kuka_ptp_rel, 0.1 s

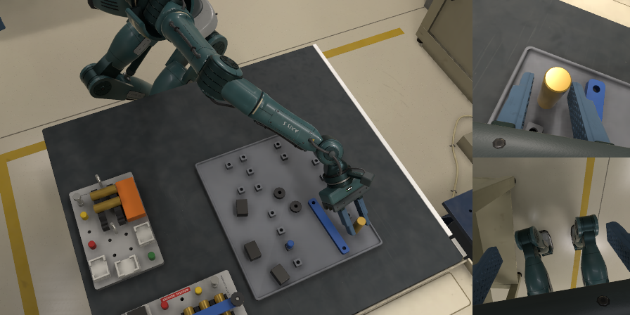R joints 105 15 -69 88 -75 114 -102, 416 -29 228, 0 0 -100, 0 -100 0, 110. L joints 131 73 89 52 104 34 -67, 0 947 40, 7 76 -64, 100 -9 -1, 37. Torso joints 159. Base. Camera 516 1039 1034, -35 -37 -86, -77 63 4

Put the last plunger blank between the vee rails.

L: GRIP(0.0)
